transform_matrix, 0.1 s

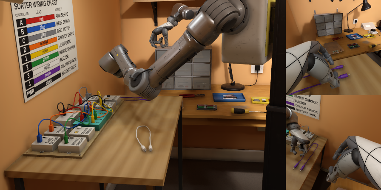R 602 -249 241, -12 32 -94, 94 34 0, 10, tips 17 32 122, 18 69 123, 7 47 80, -11 44 71. L 598 -36 70, -47 -27 -84, -38 92 -8, 11, tips 16 -31 123, 18 -70 124, 7 -47 80, -11 -43 71. Base. Camera -345 1419 545, 52 -81 -28, -85 -53 -4
right matrix: -0.314 0.942 -0.120 0.602 0.884 0.337 0.325 -0.249 0.346 -0.004 -0.938 0.241; gripper: 0.010; thumb: 0.017 0.032 0.122; index: 0.018 0.069 0.123; middle: 0.007 0.047 0.080; ring: -0.011 0.044 0.071
left matrix: -0.793 -0.381 -0.475 0.598 -0.282 0.921 -0.267 -0.036 0.539 -0.078 -0.839 0.070; gripper: 0.011; thumb: 0.016 -0.031 0.123; index: 0.018 -0.070 0.124; middle: 0.007 -0.047 0.080; ring: -0.011 -0.043 0.071
base: 0.000 0.000 0.000

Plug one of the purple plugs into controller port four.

right matrix: -0.315 0.942 -0.118 0.601 0.885 0.337 0.323 -0.248 0.344 -0.003 -0.939 0.243; thumb: 0.016 0.032 0.122; ring: -0.011 0.044 0.072
left matrix: -0.815 -0.375 -0.442 0.565 -0.228 0.908 -0.351 -0.052 0.533 -0.185 -0.826 0.047; thumb: 0.016 -0.032 0.123; middle: 0.007 -0.047 0.081; ring: -0.011 -0.044 0.071
